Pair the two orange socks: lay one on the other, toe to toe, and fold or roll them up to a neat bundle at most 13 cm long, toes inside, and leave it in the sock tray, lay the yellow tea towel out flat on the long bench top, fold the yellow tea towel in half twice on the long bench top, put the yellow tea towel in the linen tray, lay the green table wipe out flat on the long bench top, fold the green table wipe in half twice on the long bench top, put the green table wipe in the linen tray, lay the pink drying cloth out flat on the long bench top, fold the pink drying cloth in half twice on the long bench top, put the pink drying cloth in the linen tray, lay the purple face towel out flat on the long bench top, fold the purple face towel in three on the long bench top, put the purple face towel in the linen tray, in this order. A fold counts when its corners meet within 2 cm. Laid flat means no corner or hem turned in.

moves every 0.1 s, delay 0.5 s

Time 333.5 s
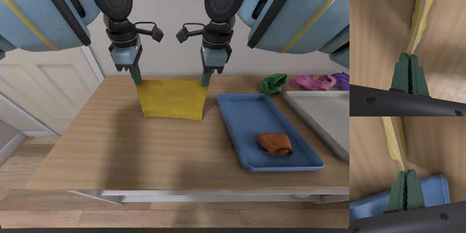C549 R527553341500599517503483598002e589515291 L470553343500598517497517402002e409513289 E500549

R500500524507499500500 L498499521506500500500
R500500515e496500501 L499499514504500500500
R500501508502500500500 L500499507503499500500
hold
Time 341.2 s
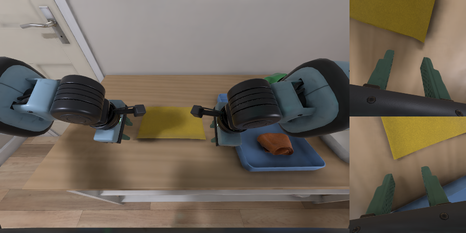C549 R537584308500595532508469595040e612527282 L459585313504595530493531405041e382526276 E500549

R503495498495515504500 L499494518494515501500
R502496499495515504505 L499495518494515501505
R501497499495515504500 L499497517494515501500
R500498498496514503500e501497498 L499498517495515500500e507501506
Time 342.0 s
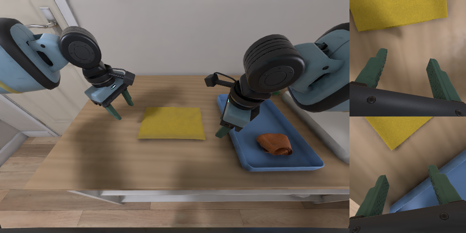C549 R539574307495599512550492586059e615525279 L455576329511599502451507413060e388525280 E500549

hold
hold
R488501498500504500500 L513500508500504500500
R475501497500509500500 L526500517500508501500
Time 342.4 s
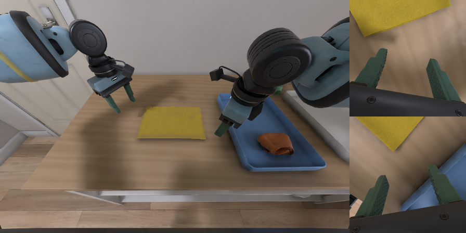C549 R539573306494599510558496581059e615523279 L455575332510599497443504418060e392524283 E500549

R471502497499511500500 L531500521499511501500
R472501498499511501500 L530500521500512501500
R471501497499512501500e475493513 L530501520500512501500e539498516
R471502497499513501500 L530501519500512501500
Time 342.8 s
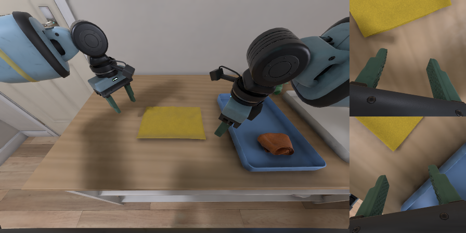C549 R535573305494599509561496579059e614523280 L459575334510599497439504421060e394524284 E500549

R471502498499514501500 L531500517500513501500
R472503499499514500500 L531501515501515501500
R474504500499515500500 L528502510501516501500
R476504500499516501500 L524503505500515501500
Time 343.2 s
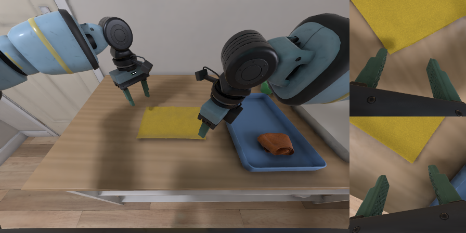C549 R524573304495599509573497569059e603521286 L470575342508600495428502431060e410524292 E500549

R479505503499516501500 L521504501501515501500
R482506506499515500500 L520505498502516500500
R483507508499515500500 L519506496502516500500e513500500
R484508509500515500500 L518508495501515500500
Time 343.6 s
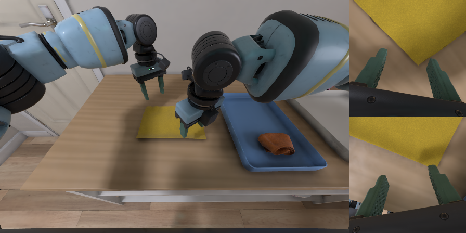C549 R512574304497600508586498551059e591519291 L483575348505600493414501448060e428525297 E500549

R486510510500515500500 L516510495501515500500
R489512510499516500500 L513513496501516500500
R492513509499516500500 L510513497501516500500
R494516507499514500500e492505502 L507516497501514500500
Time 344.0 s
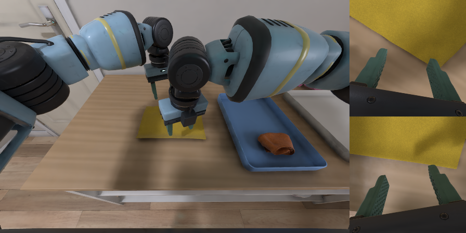C549 R503577306498600507596499530059e581520294 L492577348503600494405501470060e436527297 E500549

R496524504500510500500 L504524498501510500500
R499529501 L501529499e500512501
R500523501500501500500 L500524500500501500500
R500513500 L500514501
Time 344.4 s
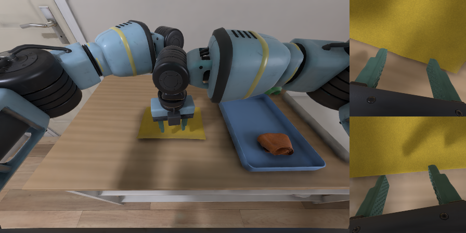C549 R498584311501600506600499504059e575523296 L498584346501600494400501496060e441530298 E500549

R500508500 L499508500
R501505500 L499505500
R501506500
R501506500500500500494 L499505500500500500494
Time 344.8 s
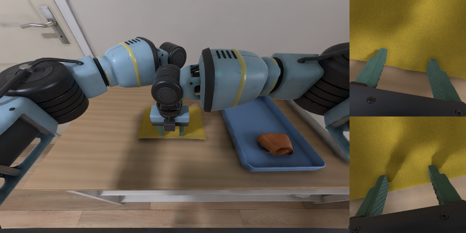C549 R497593312501600505600499497059e573528297 L499594346501600495400501502060e441535298 E500549

hold
L500505500499500500500
R500506500 L500505500499500500497
hold
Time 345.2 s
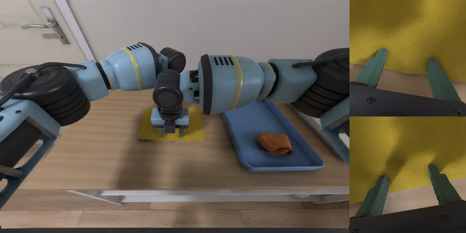C549 R497595312501600506600500497059e573529297 L499595346501600496400501502059e441536299 E500549

hold
R500506500499500500493 L500505500499500500495
hold
hold
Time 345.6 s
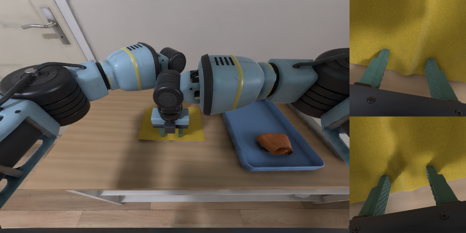C549 R497594312501600506600500497054e573529297 L499595346500600496400500502051e441536299 E500549

hold
R501506500500500500493 L500505500499500500493
hold
hold
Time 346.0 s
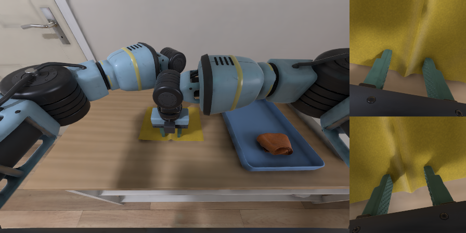C549 R497594312501600505600500497047e573529297 L499595346500600496400500502047e441536299 E500549

hold
R501506500500499499493 L499505500499500500493
hold
R501506500499500500497
hold
R501506500500500499495 L500505500500499500493
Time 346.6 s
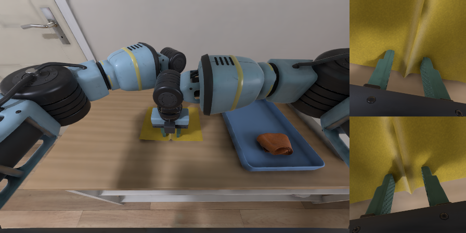C549 R497594312500600506600500496041e573529297 L499595346500600496400500503040e441536299 E500549

hold
R501506500500500500493 L499505500499500500493
hold
R501506501499500500492 L500505500499500500492
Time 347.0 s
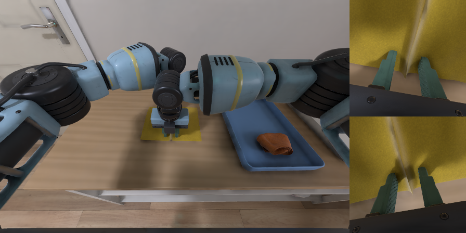C549 R497594312500600505600500497031e573529297 L499595346500600496400501503033e441536299 E500549

hold
R500506500500499499494 L500505500499500500495
hold
L500505500500500500497
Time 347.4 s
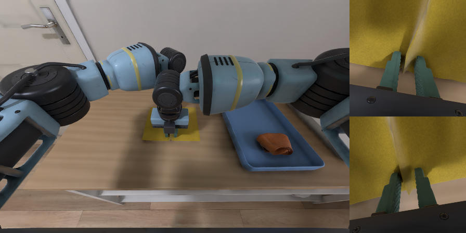C549 R497594312500600506600500496021e573529297 L499595346501600496400501502021e441536299 E500549

R500506500500500500497
R500506500499500500495
hold
hold
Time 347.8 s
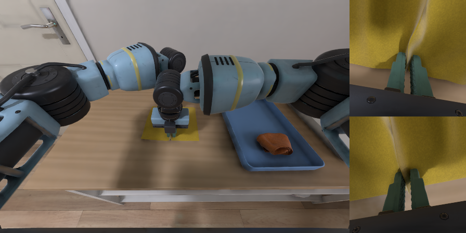C549 R497594312501600506600499497009e573529297 L499595346501600495400501503009e441536299 E500549

L499505500499499500490
R501506500500500500490
hold
hold
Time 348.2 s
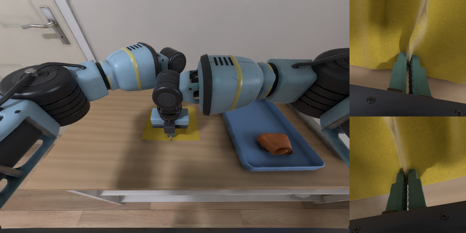C549 R497594312501600505600499497004e573529297 L499595346501600496400501503006e441536299 E500549

hold
hold
hold
R502499501 L499499500
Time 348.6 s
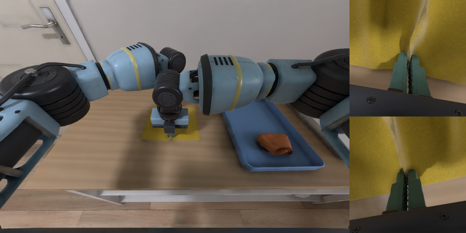C549 R497594312500600506600500497004e573529297 L499595346501600496400501502005e441536299 E500549

R502492501 L499491501
R500482500 L500482501
R500475499 L500475500
R500473499 L500472500
R499473499e499483497 L500472501499500500500e504483498
R499473499501500500500 L500474500
R500473499 L500474500
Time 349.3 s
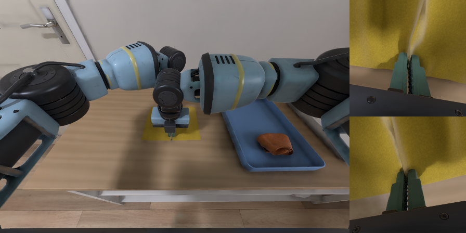C549 R497592312501600505600499497004e573527297 L499592346501600495400501502005e441534298 E500549

R501475500501499499500 L500474500499499500500
R501475501501497499500 L500475501499497500500
R503478502501491498500 L497478502499492498500
R506481505501487497500 L493481504499487497500
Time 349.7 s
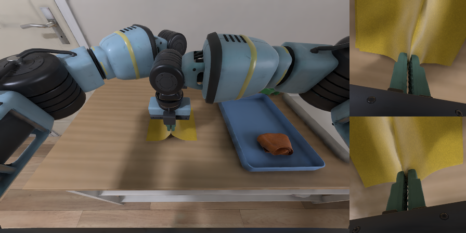C549 R497579312501600506600499497004e573520296 L499579346501600495400501502005e442527298 E500549

R509485508501485496500 L490485506499484496500
R511488509501484496500e505493497 L489488506500484496500
R511492509502484496500 L489493505501484496500e482494498
R509496509502485496500 L491497502501484496500
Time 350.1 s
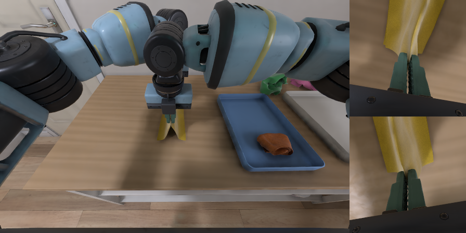C549 R498569312502600508600498501004e573515294 L499570346501600494400501499005e443523297 E500549

R508498509502485496500 L491499502501485496500
R508499510503484496500 L491499503502485496500
R508499511503484496500 L491499503502484496500
R508499512502485496500 L491499502502484496500
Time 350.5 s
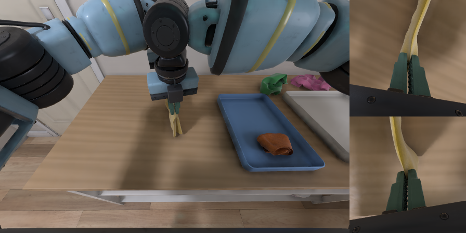C549 R502563315505599510597493523004e575513293 L494563348509599494403507476005e437520296 E500549

R508499512502485497500e505497498 L491499502503485496500
R508500512503484497500 L492500502503485496500
R507500512503484496500 L493500501502485496500
R506500513502485496500 L494500501502484496500e483497495
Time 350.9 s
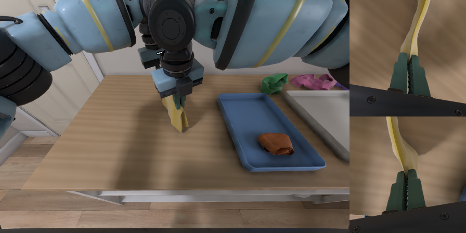C549 R506562319508598516587485547004e577512293 L490562349516599500413514452005e428520296 E500549

R506500514502485496500 L494500502502484497500
R505500513503484497500 L495499501503485497500
R505501513504484498500 L496500501503485498500
R504499514504485499500 L495500501504484499500
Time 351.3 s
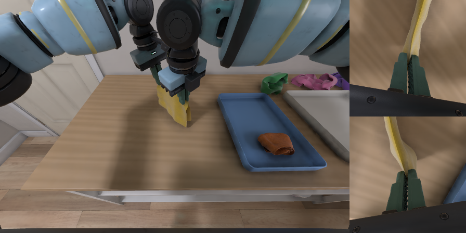C549 R509561324509597521575480563004e579512292 L487561350520598508426520436004e420520294 E500549

R503500514504485499500 L496500500504484499500
R503500515504484499500 L496501499504485498500
R503501515504484499500 L496501499503485498500e492493495
R504501515504485498500 L496501498503484499500
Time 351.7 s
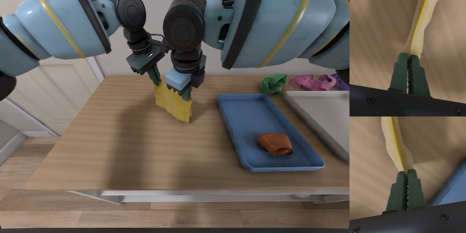C549 R512562330508596527557473578004e581513292 L485563351522596516443526422004e414520293 E500549

R504501515504485498500 L496501497504484499500
R502501516504484499500 L497502497504484499500
R502502516504484499500 L497502497504484498500
R502502516503485499500 L498501497503485499500
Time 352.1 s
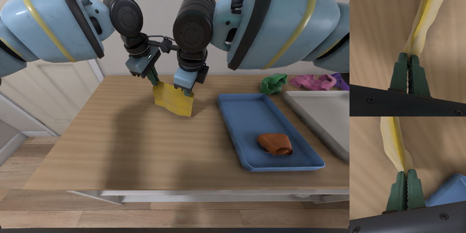C549 R514562337502594534534467588004e584515292 L483563351519594528466533412004e410518291 E500549

R501501513503488499500e504501499 L498501497502489499500
R500501508502492499500 L499501498502492499500
R500500504
hold
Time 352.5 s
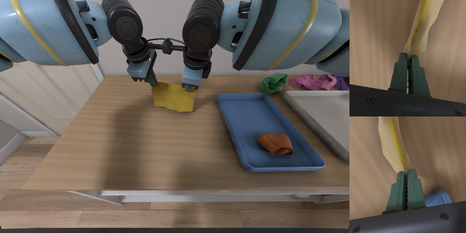C549 R515562343496592539515462591004e587517292 L481563350513592536486538408004e408516289 E500549

hold
hold
hold
hold
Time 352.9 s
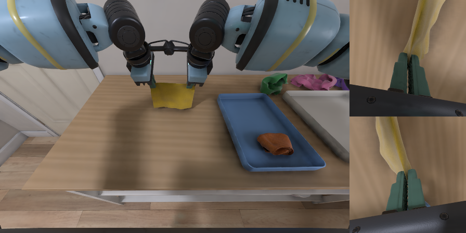C549 R516563348492591541500459591004e588518292 L481563349509591541500541409004e408515289 E500549

hold
hold
hold
hold
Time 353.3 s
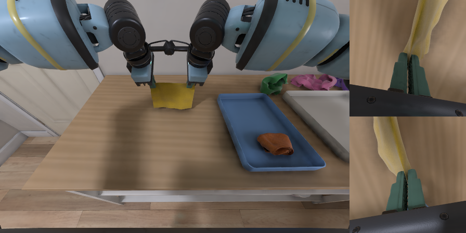C549 R516563348492591541501459591004e588518292 L481563349509591541500541409004e408515289 E500549

hold
hold
hold
R500504497 L500504497
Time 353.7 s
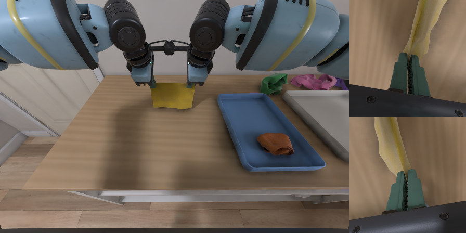C549 R516563348492591541501459591004e588518292 L481563349509591541500541409004e408515289 E500549

R500508494 L500509494
R500512491501499500500 L500512492501500500500
R500515489 L500513490e495501498
R500516488501500500500 L500514488
R499515488 L499514488
R500513488 L499513487
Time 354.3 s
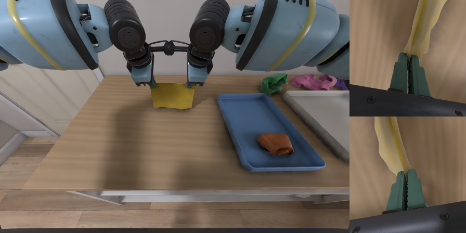C549 R516564347492591541501459591004e589519292 L481565348509591541500541409004e407516289 E500549

R501513487 L499513485500499500500
R501512486 L500512485
R500512485e504501499 L501511485
R500512485 L501511485500500500500
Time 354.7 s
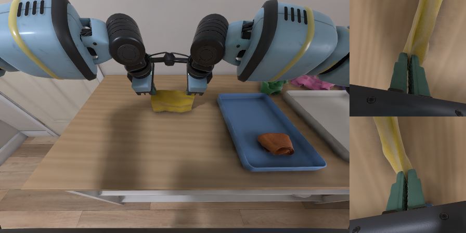C549 R516570342491590542500457590004e591521292 L481570343509590542500542409004e405516288 E500549

R500510485 L500511484
R500510484 L500511485
R500511484 L500511485e498500499
R500511485 L500511485
